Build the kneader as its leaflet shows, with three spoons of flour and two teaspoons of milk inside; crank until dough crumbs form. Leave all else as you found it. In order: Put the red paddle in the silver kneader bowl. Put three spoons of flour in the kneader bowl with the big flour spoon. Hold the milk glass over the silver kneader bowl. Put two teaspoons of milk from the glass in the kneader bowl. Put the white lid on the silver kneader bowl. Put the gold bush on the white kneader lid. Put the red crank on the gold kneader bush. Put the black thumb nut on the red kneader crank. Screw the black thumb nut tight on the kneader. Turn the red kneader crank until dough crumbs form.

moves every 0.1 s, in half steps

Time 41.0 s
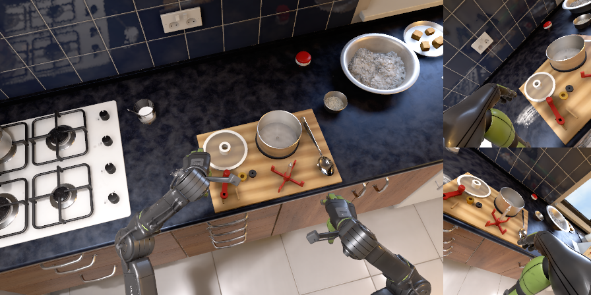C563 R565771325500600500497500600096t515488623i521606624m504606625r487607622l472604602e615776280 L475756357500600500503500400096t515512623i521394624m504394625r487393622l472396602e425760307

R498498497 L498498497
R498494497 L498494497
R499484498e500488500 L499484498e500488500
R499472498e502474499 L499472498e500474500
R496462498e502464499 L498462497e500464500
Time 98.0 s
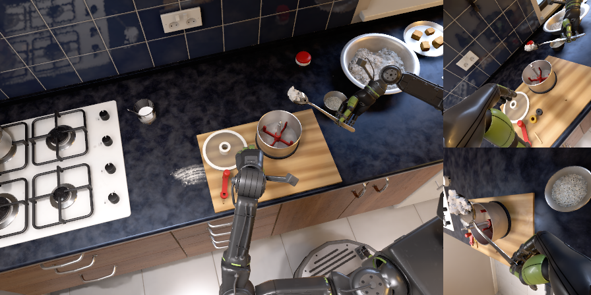C563 R587781415443506418467590530000t515542624i521554626m504552625r488548619l473548609e689761403 L512754358503600503497503400096t515512623i521394624m504394625r487393622l472396602e498746269

R484502467495486493500t500532483
R488502467495488493500
R490502468497490492500
R493498473502490489500
R496492481510492483500
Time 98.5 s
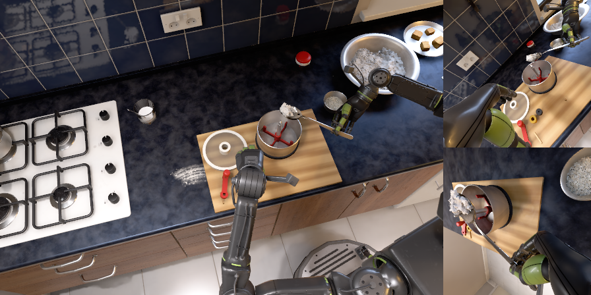C563 R584782407453510413473593525000t515542624i521554626m504552625r488547619l473548609e682760404 L512754358503600503497503400096t515512623i521394624m504394625r487393622l472396602e498746269

R497488490519494479500
R500484497527496476500
R502482499532498472500
R500480497533498471500
R499480498535498473500
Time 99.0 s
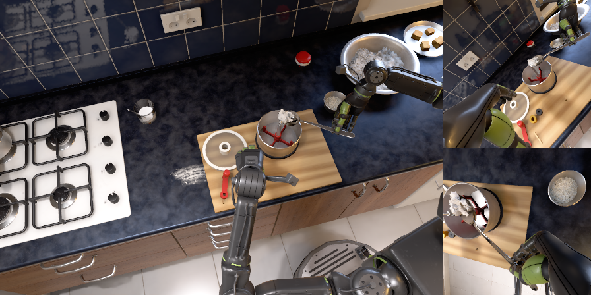C563 R584779406462544418497587548000t515542624i521554626m504552625r488547619l473548609e676748406 L512754358503600503497503400096t515512623i521394624m504394625r487393622l472396602e498746269

R499480498536496472500e463440500
R499480498541494471500e458434496
R499480498545492470500
R499482498548490471500
R496480498549490469500
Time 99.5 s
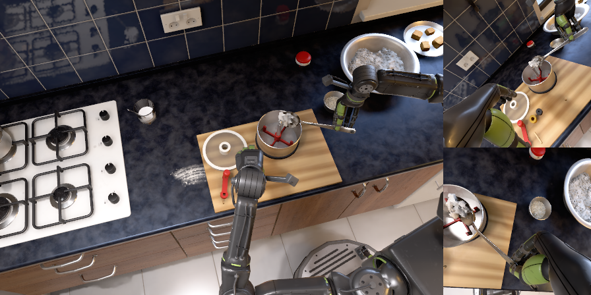C563 R584776407486581442514559579000t515542624i521554626m504552625r488547619l473548609e665732405 L512754357503600503497503400096t515512623i521394624m504394625r487393622l472396602e498746269

R495482493549490469500
R493482493549488469500
R491482491552488470500e437446467
R493484490552488470500e437436457
R495484489551488468500e435448453
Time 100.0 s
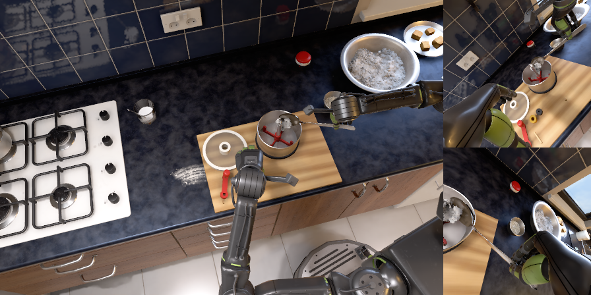C563 R582772407519597487516510598000t515542624i522554626m504552625r488548619l473548609e648717397 L512754357503600503497503400096t515512623i521394624m504394625r487393622l472396602e498746269

R493486487549488469500e435460451
R496492491533490481500e454472464
R500496497513496493500
R506498501503500500500
R506498501498500501500
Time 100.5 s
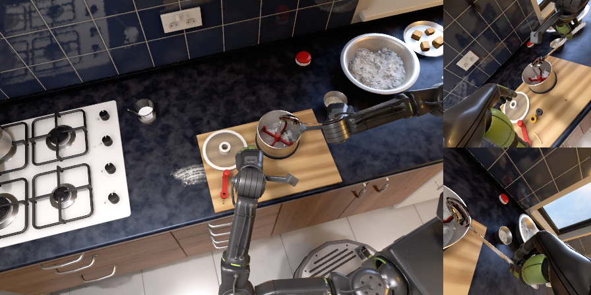C563 R582771407531595507510489599000t515542624i522553626m504552625r488548619l473548609e639711390 L512754358503600503497503400096t515512623i521394624m504394625r487393622l472396602e498746269

R509492506481506511500e521496509
R512488513459512525500e551504527
R516486518447516533500e567518538
R517488517444516535500
R516488516446516534500
